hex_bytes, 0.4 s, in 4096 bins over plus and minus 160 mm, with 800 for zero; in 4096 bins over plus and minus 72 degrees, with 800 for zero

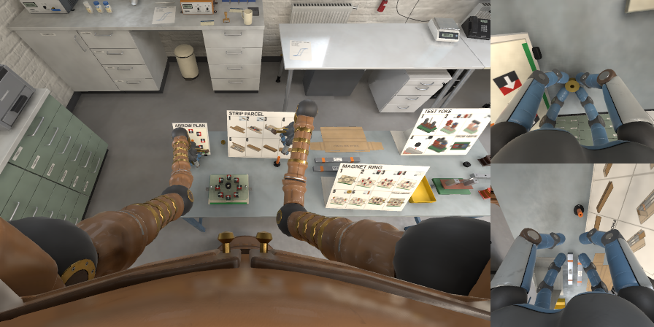R 237 869 526, 0 100 0, 71 0 71, 46, tips 0 -32 179, 32 0 179, 0 33 179, -32 0 179. L -320 1087 560, 0 100 0, 64 0 -77, 27, tips 0 23 179, 23 0 180, 0 -24 180, -24 0 180. Base. Head 0 63. Camera 1106, 0 89 45, 100 0 0

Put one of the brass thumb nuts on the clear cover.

800800800800800800C448008008008008008008008008008008008007FA805805800800800F2780078B7D67988017B07FF8957AB8688017B1800800800800800
